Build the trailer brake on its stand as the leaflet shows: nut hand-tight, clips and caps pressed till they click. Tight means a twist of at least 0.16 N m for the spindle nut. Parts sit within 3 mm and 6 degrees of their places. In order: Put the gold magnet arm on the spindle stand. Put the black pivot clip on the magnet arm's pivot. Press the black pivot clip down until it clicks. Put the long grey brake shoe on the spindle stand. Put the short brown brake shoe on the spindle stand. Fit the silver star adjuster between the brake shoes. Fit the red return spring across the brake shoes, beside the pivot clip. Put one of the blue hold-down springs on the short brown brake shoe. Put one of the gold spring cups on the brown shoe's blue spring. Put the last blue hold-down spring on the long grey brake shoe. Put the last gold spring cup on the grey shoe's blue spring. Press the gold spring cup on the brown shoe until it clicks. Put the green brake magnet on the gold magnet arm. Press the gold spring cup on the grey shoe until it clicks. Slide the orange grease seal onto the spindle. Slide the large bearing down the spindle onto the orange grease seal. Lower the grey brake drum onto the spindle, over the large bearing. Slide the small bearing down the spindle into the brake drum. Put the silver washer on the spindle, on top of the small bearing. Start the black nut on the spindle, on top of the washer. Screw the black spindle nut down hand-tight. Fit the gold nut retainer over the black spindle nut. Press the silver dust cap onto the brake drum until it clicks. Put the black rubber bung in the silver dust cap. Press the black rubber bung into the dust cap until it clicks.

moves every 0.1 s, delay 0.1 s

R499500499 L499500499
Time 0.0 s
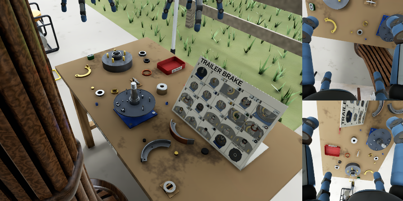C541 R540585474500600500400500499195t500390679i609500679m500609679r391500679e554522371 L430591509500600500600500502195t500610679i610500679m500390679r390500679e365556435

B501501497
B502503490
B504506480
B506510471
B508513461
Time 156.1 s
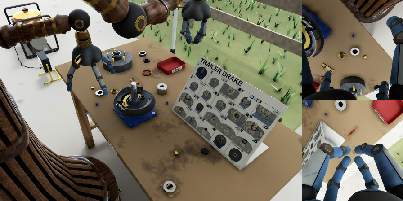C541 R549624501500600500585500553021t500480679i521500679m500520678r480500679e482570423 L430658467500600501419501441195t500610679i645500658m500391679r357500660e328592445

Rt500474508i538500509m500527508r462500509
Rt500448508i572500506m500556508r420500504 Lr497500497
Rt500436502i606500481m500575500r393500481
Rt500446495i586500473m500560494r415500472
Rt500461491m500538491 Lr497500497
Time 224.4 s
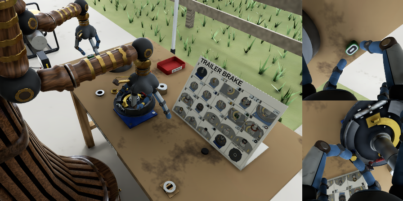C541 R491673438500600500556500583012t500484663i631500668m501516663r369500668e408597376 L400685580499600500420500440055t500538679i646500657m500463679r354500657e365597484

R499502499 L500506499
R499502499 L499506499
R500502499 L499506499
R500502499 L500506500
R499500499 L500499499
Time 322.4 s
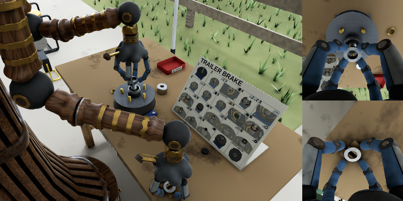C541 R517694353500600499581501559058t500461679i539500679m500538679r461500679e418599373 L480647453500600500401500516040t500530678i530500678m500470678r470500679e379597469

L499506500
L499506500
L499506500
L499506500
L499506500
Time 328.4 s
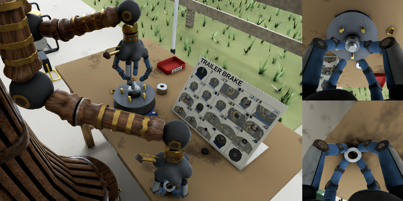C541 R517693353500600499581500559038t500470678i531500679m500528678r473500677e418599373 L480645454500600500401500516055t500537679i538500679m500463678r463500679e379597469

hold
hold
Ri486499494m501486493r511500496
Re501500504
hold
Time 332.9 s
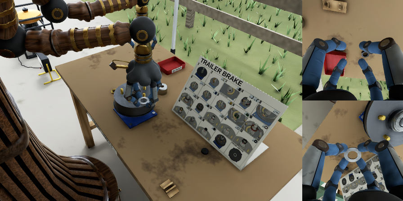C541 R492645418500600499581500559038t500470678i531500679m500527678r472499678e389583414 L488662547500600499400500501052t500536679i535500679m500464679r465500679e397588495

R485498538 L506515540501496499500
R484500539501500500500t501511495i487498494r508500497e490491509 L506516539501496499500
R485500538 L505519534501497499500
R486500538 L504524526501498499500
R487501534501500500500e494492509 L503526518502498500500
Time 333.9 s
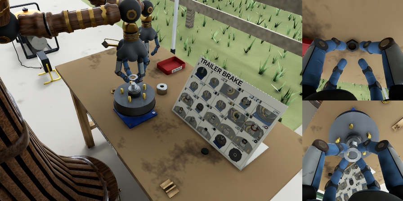C541 R480644452500600500581500558038t500470678i530499678m500527678r472500678e381575422 L492684572500600500400500493052t500536679i535500679m500464679r465500679e417568516

L499501499
R500500499
hold
R500502499
R500505499
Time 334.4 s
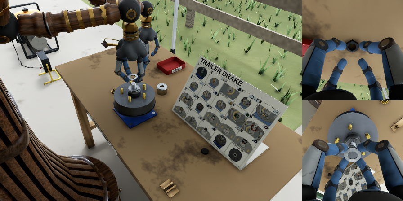C541 R480644453500600500581500558038t500470678i530499678m500527678r472500678e381575422 L492684572501600500400501493052t500536679i535500679m500464679r465500679e417568516

R500506500
R500506500
R500506499
R500506498
R499506499
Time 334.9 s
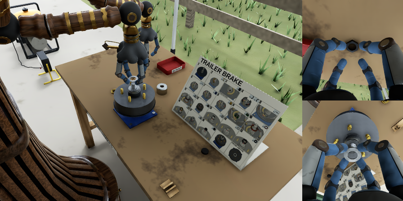C541 R480647453500600500581500558038t500470678i530499678m500527678r472500678e381575422 L492684572501600500400501493052t500536679i535500679m500464679r465500679e417568516

R499506499
R500506499
R500506498i488500495r508498497
R499506498e500499502
R499506499
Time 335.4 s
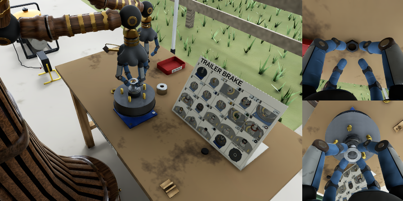C541 R480650453500600500581500558038t500470678i530499678m500527678r472499678e382576421 L492684572501600500400501493052t500536679i535500679m500464679r465500679e417568516

R499505500
R500504499
R500504499
R500505499
R499505499
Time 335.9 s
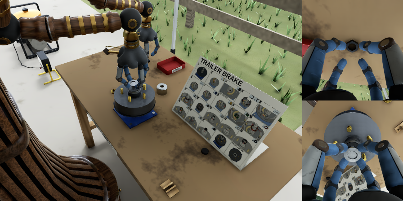C541 R480653453500600500581500558038t500470678i530500678m500527678r472499679e382576421 L492684572501600500400501493052t500536679i535500679m500464679r465500679e417569516

R499506499
R499506499
R499506499
R499505499
R499505499
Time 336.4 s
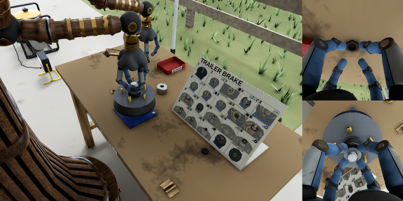C541 R480655453500600500581500558038t500470678i530500678m500527678r472499679e382576420 L492684572501600500400501493052t500536679i535500679m500464679r465500679e417569516

R499504499
R499503499
R500503499t500512494i488498495m502487494r508500497
R500503499
R499500499
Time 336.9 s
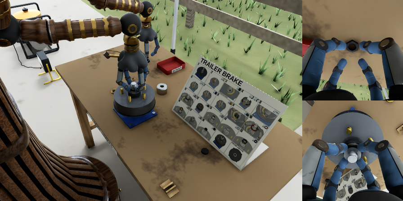C541 R480657453500600500581500558038t500470678i530499678m500527677r472499679e382576420 L492684572501600500400501493052t500536679i535500679m500464679r465500679e417569516

hold
hold
hold
hold
hold
Rt500508497i492500497m501491496r505499498
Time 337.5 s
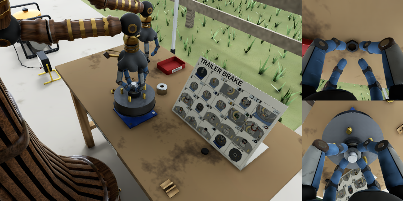C541 R480657453500600500581500558038t500470678i530499678m501528678r472500679e382576420 L492684572501600500400501493052t500536679i535500679m500464679r465500679e417569516

Rt500502499i498500499m500498499r501500499
Rt500499500i501500500m500501500r499500500
Rt500499500i501500500m500501500r499500500
Rt500498500i502500500m500502500r498500500
Rt500498500i502500500m500502500r497500500
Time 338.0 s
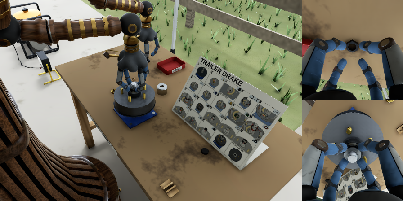C541 R480657453500600500581500558042t500468678i532499679m500530678r470500679e382576420 L492684572501600500400501493052t500536679i535500679m500464679r465500679e417569516

Rt500496500i504500500m500503500r496500500
R500501499t500498500m500505500r495500500
Rr496500500
Rt500499500i501501500m500504500
hold
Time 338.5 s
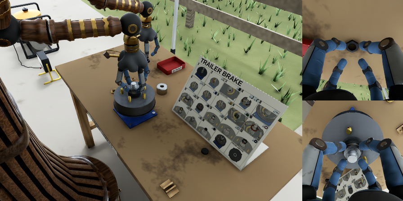C541 R480657453500600500581500558051t500465678i536499679m500535678r464500679e382576420 L492684572501600500400501493052t500536679i535500679m500464679r465500679e417569516

Rr499500500
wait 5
R500501498
hold
hold
R499495499
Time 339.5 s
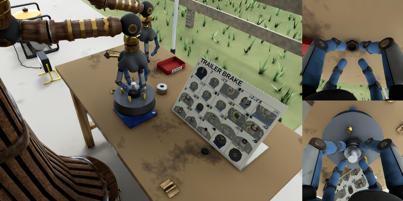C541 R480657453500600500581500558053t500464678i536500679m500537678r463500679e382577420 L492684572501600500400501493052t500536679i535500679m500464679r465500679e417569516

R499489498
R500481498
R502476497
R506476492
R511479486e507501504
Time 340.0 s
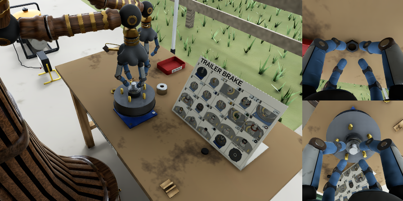C541 R481647452500600500581500558053t500464678i536500679m500537678r463500679e382576420 L492684572501600500400501493052t500536679i535500679m500464679r465500679e417569516

R517487479
R523496473
R527502468
R528505465e524513495
R529507466500498500500
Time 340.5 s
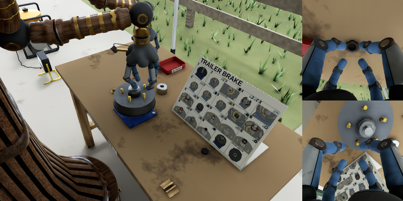C541 R492643438500600500581500558053t500464678i536500679m500537678r463500679e389580420 L493684572501600500400501493052t500536679i535500679m500464679r465500679e418568516

R529509468500495500500
R530512470500491500500e530517484
R532514471500488499500
R532516473500486499500
R532517474501484500500e534517471
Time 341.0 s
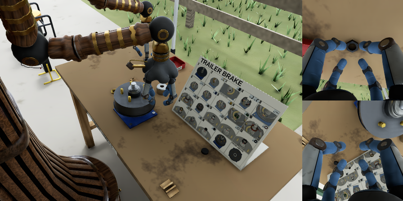C541 R509649422500600500571500570053t500464678i536500679m500537678r463500679e405589411 L493684572501600500400501493052t500536679i535500679m500464679r465500679e417568516

R533517475501483500500
R533517475500483499500
R533517475500483499500
R533517475501483500500e535509462
R533517475501484500500
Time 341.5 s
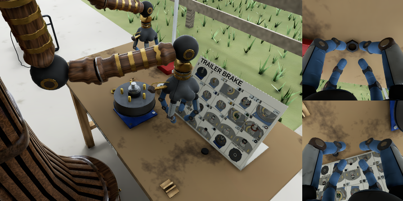C541 R528658408499600499545501589053t500464678i536500679m500537678r463500679e424597392 L493684572501600500400501493052t500536679i535500679m500464679r465500679e417569516

R532519475501484499500
R532521478502485499500
R531523482502488499500e536496460
R529526487501492499500
R526528493501495499500
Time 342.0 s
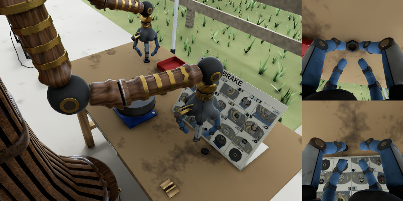C541 R545670395499600499520501598053t500464678i536500679m500537678r463500679e444598367 L493684572501600500400501493052t500536679i535500679m500464679r465500679e417569516

R522528495501497499500
R517525498
R511518500
R507511500
R503506501
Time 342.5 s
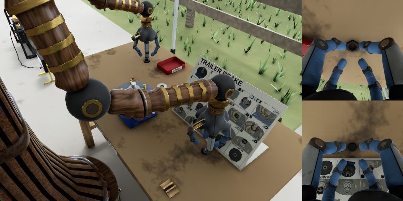C541 R556683393499600500516500599053t500464678i536500679m500537678r463500679e460594357 L493684572500600500400501493052t500536679i535500679m500464679r465500679e417569516

hold
hold
hold
hold
hold
R498500501
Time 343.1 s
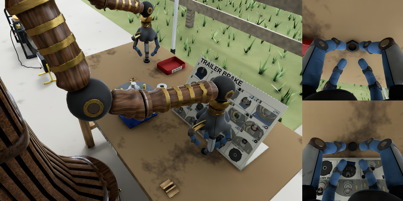C541 R556683393500600500516500599053t500464678i536500679m500537678r463500679e461593356 L493684572501600500400501493052t500536679i535500679m500464679r465500679e417568516

hold
hold
hold
L499501499
Re501505498 L499505499e501504501
Re500511498 L499510500e501510501
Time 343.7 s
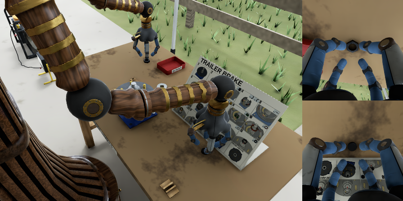C541 R556683394500600500516500599053t500464678i536500679m500537678r463500679e460594357 L493685572501600500400501493052t500536679i535500679m500464679r465500679e417568516

Re499515499 L499514500e501514501
Re499515499 L499514500e501514501
Re500514499 L499513500e501513500
L499510499e501509500
L499506499
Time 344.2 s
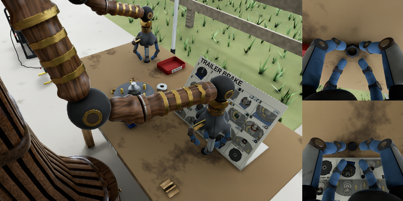C541 R556683394500600500516500599053t500464678i536500679m500537678r463500679e459601356 L493692572501600500400501493052t500536679i535500679m500464679r465500679e417576516

hold
hold
hold
hold
L499501500
L499502500
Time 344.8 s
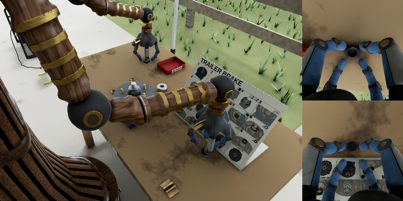C541 R556683394500600500516500599053t500464678i536500679m500537678r463500679e459602356 L493693572500600500400500493052t500536679i535500679m500464679r465500679e418576516

L499503499
L499503499
L499503500
L499502500
L499502499
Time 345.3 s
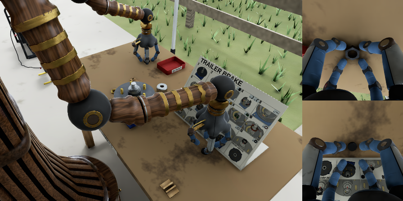C541 R556683394500600500516500599053t500464678i536500679m500537678r463500679e459602356 L493694572500600500400500493052t500536679i535500679m500464679r465500679e419575517

L499502499
L499502499
L499500499
hold
hold
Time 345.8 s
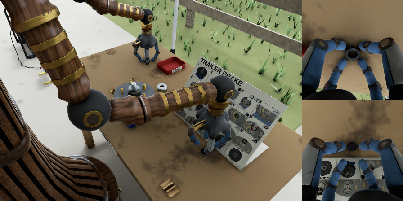C541 R556683394500600500516500599053t500464678i536500679m500537678r463500679e459602356 L493695572500600500400500493052t500536679i535500679m500464679r465500679e420574517

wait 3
Lt500498500i498500500m500503500r502500500
Lt500495500i495500500m500505500r505500500
Lt500495500m500506500
Lt500495500i495500500m500506500r505500500
Lt500495500i495500500m500506500r505500500
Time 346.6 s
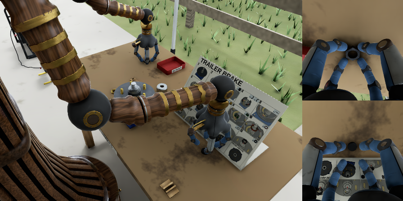C541 R556683394500600500516500599053t500464678i536500679m500537678r463500679e459602356 L493695572500600500400500493042t500531679i531500679m500469679r469500679e420574517

Lt500495500i495500500m500506500r505500500
Lt500495500i495500500m500506500r505500500
Lt500500499i499500500m500501500r503500500
Lt500495497i493500496m500508496r507500496
Lt500490495i486500493m500514492r513500493
Lt500486493i481500490m500519489r518500490
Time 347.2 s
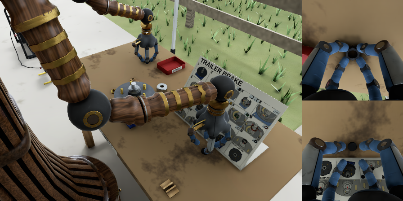C541 R556683394500600500516500599053t500464678i536500679m500537678r463500679e459602356 L493695572501600500400501493034t500527679i527500679m500473680r473500679e420574517

Lt500487494m500518491
hold
Li483499491
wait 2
L499499499
hold
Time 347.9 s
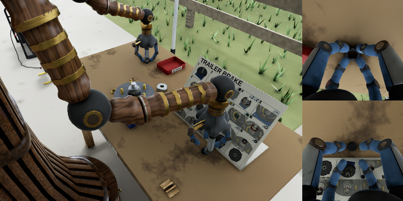C541 R556683394500600500516500599053t500464678i536500679m500537678r463500679e459602356 L493695572500600500400500493032t500526679i526501678m500475679r474500678e420574517

hold
L499498500
L499497500
L498496499i483499492m501518491r517502492
L498494499
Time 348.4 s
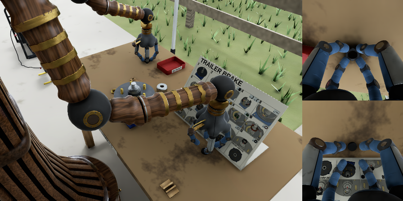C541 R556683394500600500516500599053t500464678i536500679m500537678r463500679e459602356 L493694572501600500400501493032t500526679i526501678m500475679r474500678e419575517

L499492500
L499492499
hold
L499498500
hold
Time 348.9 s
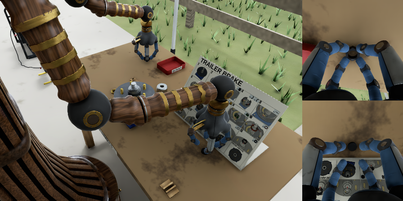C541 R556683394500600500516500599053t500464678i536500679m500537678r463500679e459602356 L493690572501600500400501493032t500526679i526501679m500475679r474500679e416578515

L499500500
L499500499
L498496499500498500500
L498490498500495500500
L497483495500492500500
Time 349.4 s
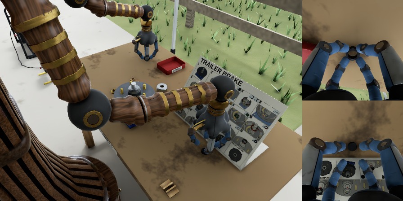C541 R556683394500600500516500599053t500464678i536500679m500537678r463500679e459602356 L493689572500600500400500491032t500526679i526501679m500475679r474500679e415579514

L496477492500489500500
L495474487500486500500
L495475483500484500500
L496479477500483500500
L497483474499482500500
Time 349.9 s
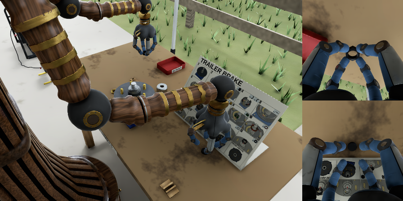C541 R556683394500600500516500599053t500464678i536500679m500537678r463500679e459602356 L491676565501600501406501466032t500526679i526501679m500475679r474500679e407588506

L497487472499482501500
L497488470500482501500i483498491m502517491r517502491
L497488469500483500500
L497488470499483500500
L497489470499483500500
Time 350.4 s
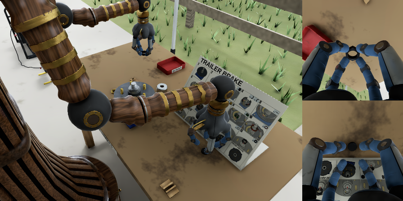C541 R556683394500600500516500599053t500464678i536500679m500537678r463500679e459602356 L489668549501600501422502437032t500526679i526500678m500475679r474500678e400595495

L498489470499483501500
L497489470499482501500
L498488470500482500500
L497489470500483500500
L497488470499483500500
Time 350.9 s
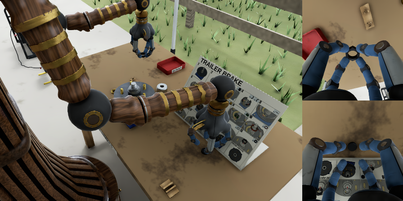C541 R556683394500600500516500599053t500464678i536500679m500537678r463500679e459602356 L488661533501600501448501414032t500526679i526500678m500475679r474500678e395599486

L496488470499483500500
L497488471500483500500
L497488471499483501500
L497488470499483501500
L497488470500483500500
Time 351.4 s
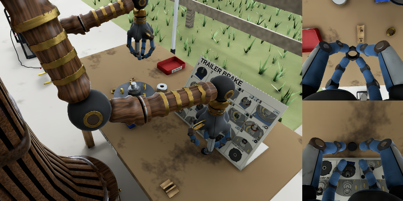C541 R556683394500600500516500599053t500464678i536500679m500537678r463500679e460602356 L486654517500600501479501402032t500526679i526500678m500475679r474500678e391602480

L497489470500483500500
L498488471499482500500
L497488471499482500500
L497489470499483500500
L496491470499483500500
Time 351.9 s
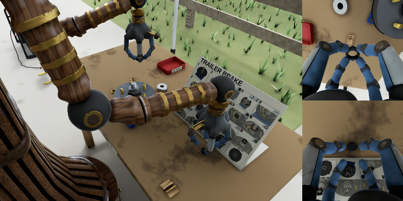C541 R556683394500600500516500599053t500464678i536500679m500537678r463500679e460602356 L485647500500600501513501401032t500526679i526500678m500475679r474500678e387603475

L496493470500483500500
L496495470500483501500
L497498469499483501500
L497499469499483500500
L496500469500483500500
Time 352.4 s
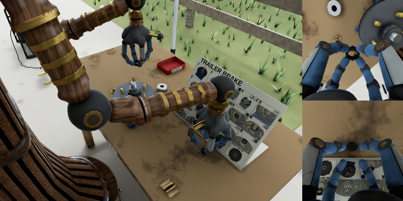C541 R556683394500600500516500599053t500464678i536500679m500537678r463500679e460602356 L483644483499600501545501411032t500526679i526500678m500475679r474500678e385604471

L495500469500483500500i483497492m503517492r517503491
L495500469500482500500
L496500469499482500500
L496501469499483500500
L495501470500484500500
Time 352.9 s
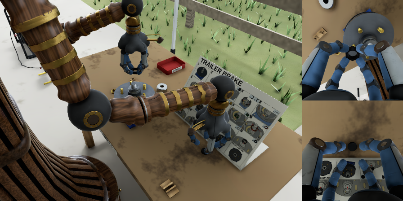C541 R556683394500600500516500599053t500464678i536500679m500537678r463500679e460602356 L481644466499600500572501431032t500526679i526500679m500474679r474500678e382604468

L495501473500485500500
L496500477499487500500
L498500484499491500500
L498500490500495500500
L498501495500498500500
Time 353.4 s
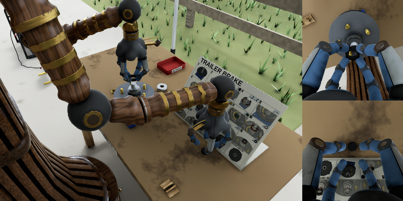C541 R556683394500600500516500599053t500464678i536500679m500537678r463500679e460602356 L480644454499600500586501450032t500526679i526500679m500474679r474500678e381605465

hold
hold
hold
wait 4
L499502500500500499500
L499504500
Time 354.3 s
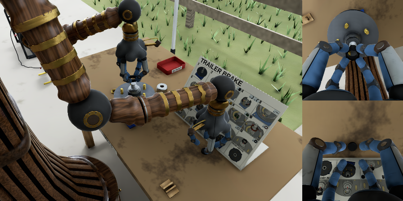C541 R556683394500600500516500599053t500464678i536500679m500537678r463500679e460602356 L480644453499600500587501451032t500526679i526500679m500474679r474500678e381605465

L499506500500500499500
L499506500
L499506500
L499506500
L499506500
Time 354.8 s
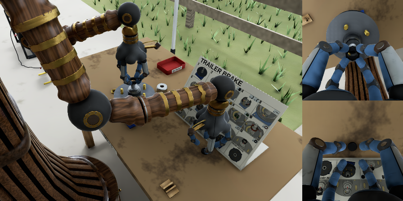C541 R556683394500600500516500599053t500464678i536500679m500537678r463500679e460602356 L480647453500600500587500451032t500526679i526500679m500474679r474500678e380605465

L498505500
L498504500
L499504500
L499504500
L499504500
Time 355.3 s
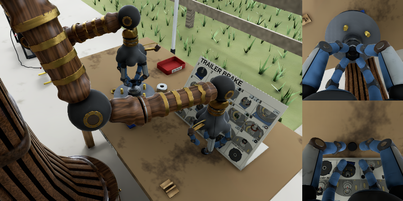C541 R556683394500600500516500599053t500464678i536500679m500537678r463500679e460602356 L480650453500600500587500451032t500526679i526500679m500474679r474500678e379605465

L499503500
L499503500
L499503500
L499503501
L498504501
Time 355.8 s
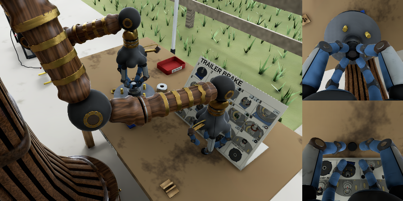C541 R556683394500600500516500599053t500464678i536500679m500537678r463500679e460602356 L480652453500600500587500451032t500526679i526500679m500474679r474500678e379605465

L498504500
L499504500
L499504500
L499500500i483497491m504518491r517504492
hold
hold
